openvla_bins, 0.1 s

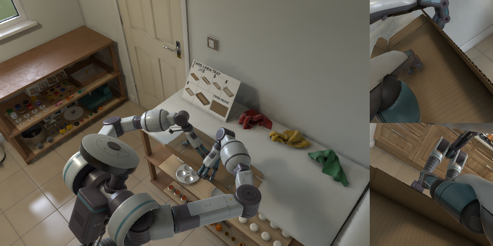R 150 297 1777, -1 75 66, -77 42 -49, 0, tips 83 118 99, 33 102 128, 7 106 138. L 66 193 1921, 8 70 71, -70 -47 55, 119, tips 20 44 130, 30 -159 130, 3 -160 131. Base. Camera 2293, -6 -71 -71

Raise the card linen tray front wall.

130 127 129 128 128 128 0 128 128 128 128 128 128 128 128 128 128 128 128 128 128 128 255 128 128 128 128 128 128 129 128 128 128 128 128
